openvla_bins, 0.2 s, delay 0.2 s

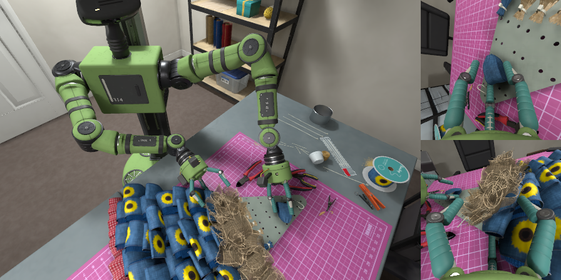R 19 182 639, 61 72 -33, -66 24 -71, 100. L 238 215 645, 22 98 -1, -92 21 32, 51. Camera 661, 1 -66 -75

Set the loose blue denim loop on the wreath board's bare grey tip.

128 128 128 128 128 128 251 128 128 128 128 128 128 200
